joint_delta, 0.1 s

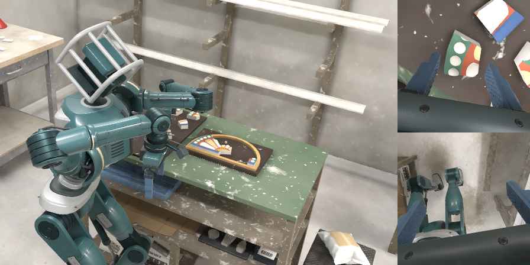R joints -9 128 37 118 -46 91 -135, 321 -265 1137, 0 0 -100, 0 -100 0, 110. L joints 96 7 101 129 93 77 57, 158 504 882, 0 0 -100, -23 97 0, 62. Torso joints 357. Base. Camera 609 -1355 1965, -13 86 -50, 98 20 8

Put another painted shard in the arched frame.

L486506528494527488496500 B500500500
